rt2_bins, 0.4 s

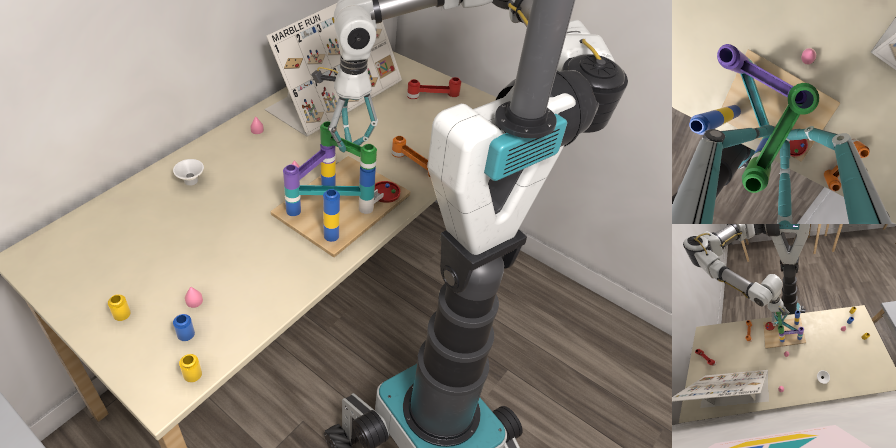R 474 -7 942, -1 3 -100, 28 -96 -4, 16, tips 0 -23 199, 8 6 197, -8 6 198. Base. Camera -526 632 1873, 60 -36 -71, -51 -86 0

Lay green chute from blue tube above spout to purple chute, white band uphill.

0 128 129 122 128 128 128 253 128 128 128 128 128 128 128 128 128 128 128 128
